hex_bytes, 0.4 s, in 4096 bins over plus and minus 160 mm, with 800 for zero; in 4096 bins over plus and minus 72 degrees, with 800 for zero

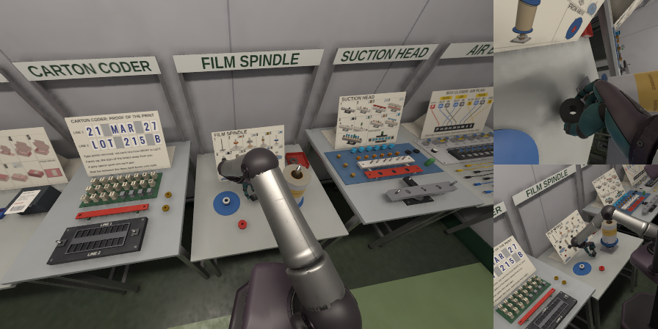R 41 775 476, 21 89 -41, 89 0 45, 34, tips 15 12 124, 15 80 125, 6 44 64, -10 41 57, -21 41 52. Base. Head 13 48. Camera 826, 0 74 67, 100 0 0

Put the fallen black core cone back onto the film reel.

6F57D561A7C7977772CBE8008008008008008008008008008058167FC7FA8107F0800800800800800
